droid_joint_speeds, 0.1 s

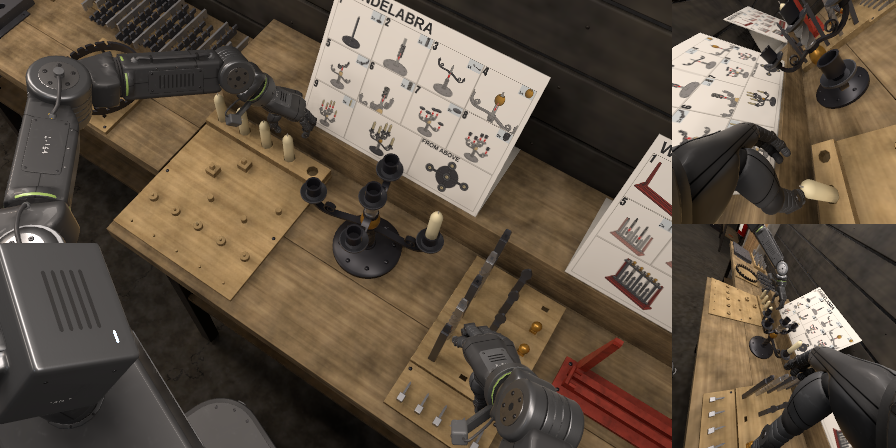R joints -40 118 44 110 130 -51 -35, 471 -225 324, 0 0 -100, 44 90 0, 81, tips 13 -10 103, 18 89 104, 3 89 105, -11 90 102, -24 88 86. L joints 86 65 -104 80 111 -38 -41, 577 376 130, 7 7 -100, -75 66 0, 41, tips 12 -12 104, 20 -66 106, 5 -66 105, -8 -34 55, -18 -33 50. Torso joints 783. Base. Camera 188 -290 1190, 28 37 -89, 80 -59 1

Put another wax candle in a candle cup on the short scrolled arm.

[-0.02, -0.01, -0.02, 0.02, -0.03, 0.04, 0.00, 0.00, 0.000, 0.000, 0.000, 0.000, 0.000, 0.000, 0.000, 0.000, 0.000, 0.000, 0.000, 0.000, 0.000, 0.000, 0.000, 0.02, -0.03, -0.12, -0.06, 0.14, 0.08, -0.13, 0.48, 0.000, 0.000, 0.000, 0.000, 0.000, 0.000, 0.000, 0.000, 0.000, 0.000, 0.000, 0.000, 0.000, 0.000, 0.000, 0.017, 0.000, 0.000, 0.00]
